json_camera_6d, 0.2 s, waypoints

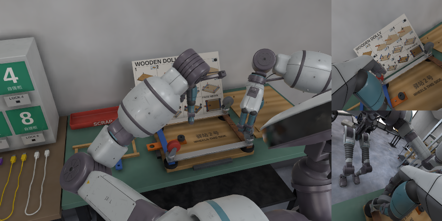R 319 63 1027, 2 82 57, -56 48 -67, 17, tips 23 38 153, 30 75 154, 6 76 154. L 71 -8 987, 2 82 57, 25 55 -80, 119, tips 21 14 152, 30 -130 154, 6 -130 154. Base. Camera 771, -3 -82 -57
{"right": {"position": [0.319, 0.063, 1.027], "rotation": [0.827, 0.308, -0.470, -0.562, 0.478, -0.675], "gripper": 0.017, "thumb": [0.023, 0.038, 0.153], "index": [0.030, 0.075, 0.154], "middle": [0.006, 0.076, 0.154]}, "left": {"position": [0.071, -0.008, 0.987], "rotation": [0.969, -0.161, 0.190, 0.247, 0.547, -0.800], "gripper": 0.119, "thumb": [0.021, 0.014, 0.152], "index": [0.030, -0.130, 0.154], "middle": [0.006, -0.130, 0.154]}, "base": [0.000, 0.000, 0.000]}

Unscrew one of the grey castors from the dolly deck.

{"right": {"position": [0.315, 0.064, 1.026], "rotation": [0.961, 0.138, -0.238, -0.274, 0.551, -0.788], "gripper": 0.003, "thumb": [0.022, 0.064, 0.143], "index": [0.029, 0.061, 0.149], "middle": [0.007, 0.065, 0.149]}, "left": {"position": [0.070, -0.007, 0.988], "rotation": [0.969, -0.161, 0.189, 0.247, 0.546, -0.800], "gripper": 0.119, "thumb": [0.021, 0.014, 0.152], "index": [0.030, -0.130, 0.154], "middle": [0.006, -0.130, 0.154]}, "base": [0.000, 0.000, 0.000]}
